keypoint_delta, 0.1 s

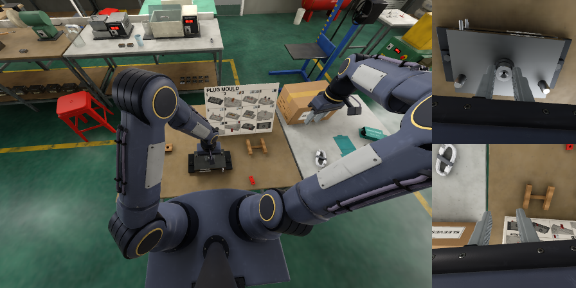R 399 467 385, 0 100 0, -97 0 -26, 36. L -34 697 322, -1 100 0, -100 -1 -9, 25. Base. Camera 786, 0 86 50, 100 0 0

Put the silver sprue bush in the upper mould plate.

R500500500 L500508500510499501493499499 B500500500
